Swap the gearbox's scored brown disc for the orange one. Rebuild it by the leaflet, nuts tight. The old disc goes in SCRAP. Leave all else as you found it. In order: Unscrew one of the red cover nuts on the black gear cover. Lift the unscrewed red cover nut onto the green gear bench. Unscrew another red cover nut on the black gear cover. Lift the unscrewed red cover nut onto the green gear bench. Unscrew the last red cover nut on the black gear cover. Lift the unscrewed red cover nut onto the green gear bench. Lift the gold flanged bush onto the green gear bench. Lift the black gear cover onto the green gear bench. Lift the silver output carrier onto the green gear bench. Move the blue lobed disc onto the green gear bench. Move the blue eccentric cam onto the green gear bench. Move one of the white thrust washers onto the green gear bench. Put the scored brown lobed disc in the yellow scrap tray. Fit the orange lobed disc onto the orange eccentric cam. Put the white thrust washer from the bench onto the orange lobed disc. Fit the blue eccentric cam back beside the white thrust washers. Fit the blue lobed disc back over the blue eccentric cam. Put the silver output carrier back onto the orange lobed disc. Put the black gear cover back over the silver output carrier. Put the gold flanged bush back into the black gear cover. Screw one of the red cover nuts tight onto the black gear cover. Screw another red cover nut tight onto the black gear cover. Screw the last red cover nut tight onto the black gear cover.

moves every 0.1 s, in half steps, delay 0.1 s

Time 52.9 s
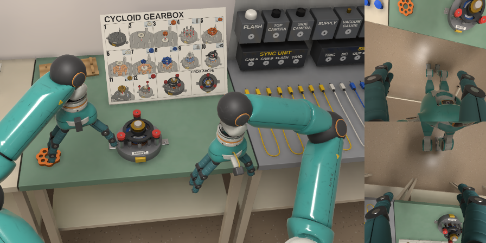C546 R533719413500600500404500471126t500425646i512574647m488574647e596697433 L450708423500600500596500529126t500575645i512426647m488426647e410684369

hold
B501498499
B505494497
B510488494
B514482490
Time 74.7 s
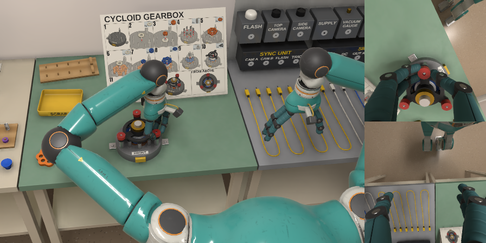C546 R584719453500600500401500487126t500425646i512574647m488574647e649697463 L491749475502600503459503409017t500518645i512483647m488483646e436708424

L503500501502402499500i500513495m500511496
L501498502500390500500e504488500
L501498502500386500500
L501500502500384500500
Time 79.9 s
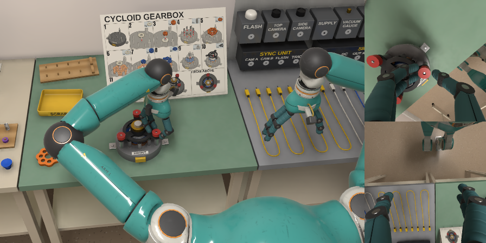C546 R584719453500600500401500487126t500425646i512574647m488574647e649697463 L492748475498600502565503424026t500522646i512479647m488479646e438704425

L497502499501616502500
L497502499500616500500
L498502501498616501500
L498502501498606501500e497504499
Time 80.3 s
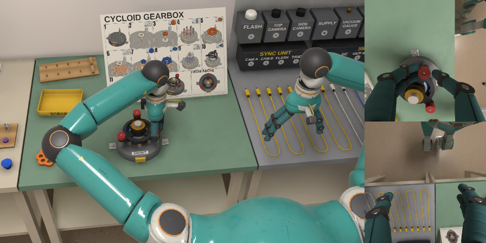C546 R584719453500600500401500487126t500425646i512574647m488574647e649697463 L491749475501600504483504402026t500522646i512479647m488479646e436707424

L498502501500566500500
hold
L500500500500504500500
hold
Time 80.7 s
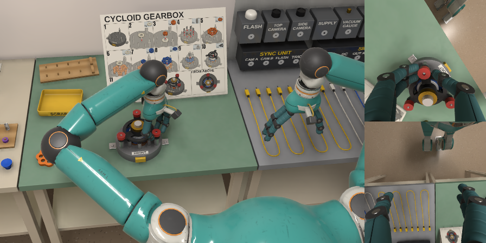C546 R584719453500600500401500487126t500425646i512574647m488574647e649697463 L491749475502600503445504416026t500522646i512479647m488479646e436707424

hold
L500500500500496500500t500495500i500504500m500503500
L500500500500494500500i500505500m500504500
L500500500500492500500t500494500i500505500
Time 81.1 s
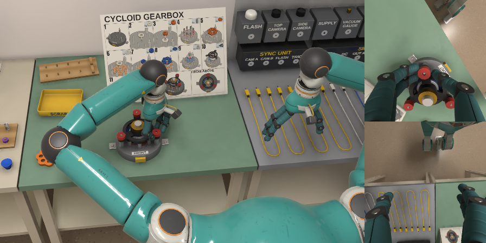C546 R584719453500600500401500487126t500425646i512574647m488574647e649697463 L491749475502600503447503415021t500519646i512481647m488481646e436707424

L500500500500492500500t500497500i500502500m500504500
L500500500500490500500t500500499i500500499m500504500
L500500500500482500500t500495498i500504498m500502499
L502500499500454500500t500489496i500509497m500506498
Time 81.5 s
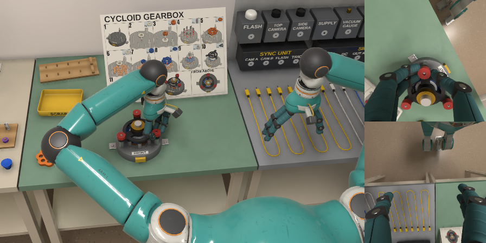C546 R584719453500600500401500487126t500425646i512574647m488574647e649697463 L491749475502600503453503412019t500519646i512482647m488482647e436707424

L502500499500424500500t500484494i500512496m500509496
L503500501500402500500t500487495i500510497m500508497
L503500501500390500500e507484502
L503498501502386499500
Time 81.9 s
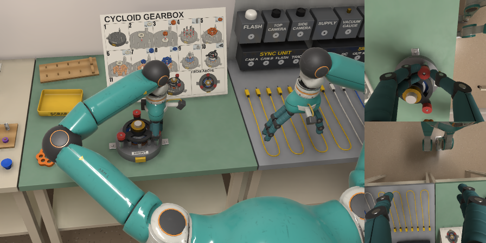C546 R584719453500600500401500487126t500425646i512574647m488574647e649697463 L491749475499600503512503401016t500517645i512483646m488483646e437707425

L503498501502386499500t500486494i500511496m500509497
L501500504500386500500t500484494i500512496m500510497
L501500504500384500500t500484493i500513496e508488503
L500498504502384499500m500510496
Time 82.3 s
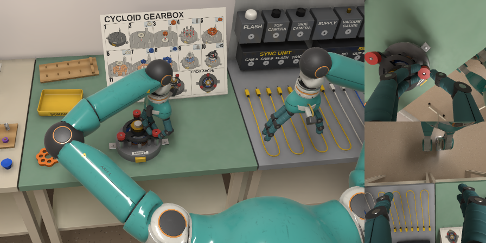C546 R584719453500600500401500487126t500425646i512574647m488574647e649697463 L492749475497600501584503445016t500517645i512484646m488484646e438704425

L500498504502384499500
L499500503500386500500
L499500503500386500500e504488499
L497500503500384500500
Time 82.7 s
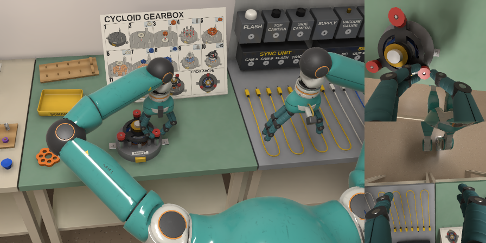C546 R584719453500600500401500487126t500425646i512574647m488574647e649697463 L492749476496600499596504529016t500517645i512484647m488484646e439702426

L497498503500384500500
L496500501502386499500e500490494
L496500501502386499500
L496500500499386498500
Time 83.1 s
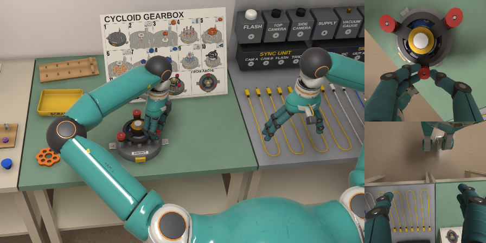C546 R584719453500600500401500487126t500425646i512574647m488574647e649697463 L492749476498600497539503592016t500517645i512484647m488484646e440700425

L496500500499384498500e498490490
L496500500500384500500
L497498497500386500500
L497500497500386500500
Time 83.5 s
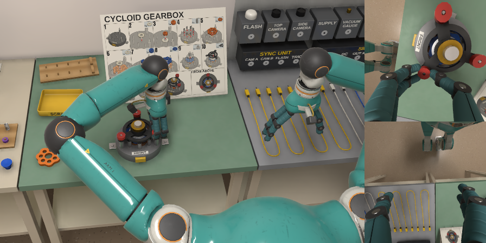C546 R584719453500600500401500487126t500425646i512574647m488574647e649697463 L491749476501600497455503589016t500517645i512484647m488484646e440698424

L497500497500386500500e498488488
L499498496500386500500
L499500496499384498500
L500500496499384498500
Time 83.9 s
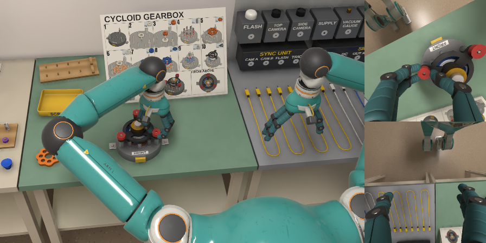C546 R584719453500600500401500487126t500425646i512574647m488574647e649697463 L491749476503600499403503523016t500516645i512484647m488483646e439696421

L501500497500394500500e500486489
L501500497500434500500
Lt500486495i500511496m500508498
Lt500488496i500510497m500507498
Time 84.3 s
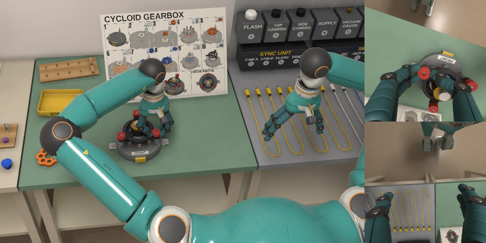C546 R584719453500600500401500487126t500425646i512574647m488574647e649697463 L491749476503600501408503462016t500516645i512484647m488484646e439694419

L502500499500500500500t500486495i500511496m500508498
Lt500489496i500509497m500507498
Lt500487495i500510496m500508497
Lt500489496i500508497m500507498
L500500500500504500500t500496499i500503499m500502499
L500500500500514500500t500501500i500499500m500499500
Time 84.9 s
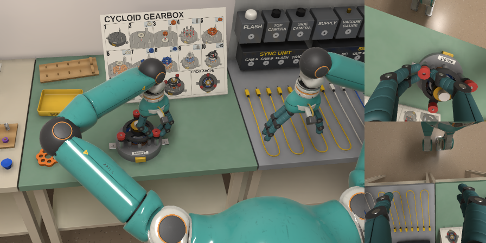C546 R584719453500600500401500487126t500425646i512574647m488574647e649697463 L491749476503600501408503462016t500517646i512483647m488483646e439694419

L500498500500548500500t500502500i500498500m500498500
L501498502500584500500t500503500i500497500m500497500
L501498502500604500500t500503500i500497500m500497500
L501498502501612502500m500497500e504504509
